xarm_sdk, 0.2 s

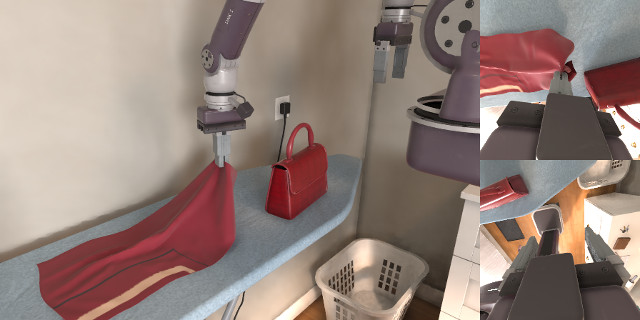R 339 -220 1179, 0 0 -100, 0 -100 0, 94. L 524 176 1017, 2 0 -100, -35 -94 -1, 2. Camera -63 704 1311, 66 -66 -35, -71 -71 -1
right.set_servo_cartesian([338.7, -220.1, 1179.3, 179.9, 0.2, 0.0])
right.set_gripper_position(850)
left.set_servo_cartesian([524.2, 176.1, 1016.7, -179.6, -0.9, -20.3])
left.set_gripper_position(20)

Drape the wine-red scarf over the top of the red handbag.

right.set_servo_cartesian([338.5, -219.9, 1179.4, 179.9, 0.0, 0.0])
left.set_servo_cartesian([526.8, 167.3, 1066.3, -179.2, -1.2, -29.3])
left.set_gripper_position(7)
